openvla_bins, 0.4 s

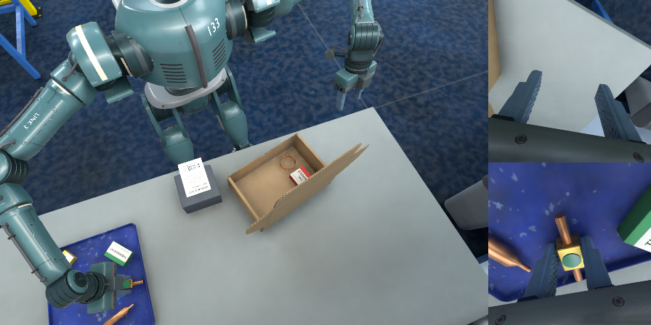R -336 348 785, 21 37 91, -18 -90 41, 26. L 320 -192 851, 13 56 82, 83 -52 22, 60. Base. Camera 876, -1 -42 -91

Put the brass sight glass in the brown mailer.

128 125 122 128 128 128 33 128 128 128 128 128 128 140 128 128 128
